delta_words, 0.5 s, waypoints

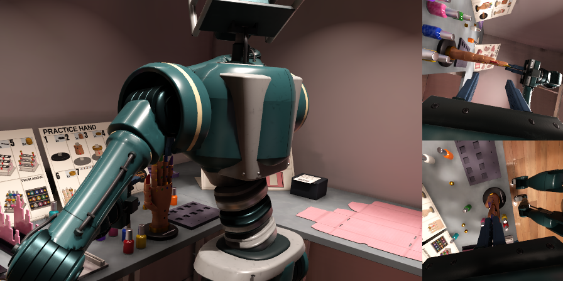R -112 269 1216, -3 100 2, 80 4 -60, 4. L -172 344 1045, 26 0 97, 0 -100 0, 56. Base. Camera 527, 1 18 98, 100 -7 0

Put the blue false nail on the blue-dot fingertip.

R right 1 up 6 away 1 tipaway 0 open 10 L right 0
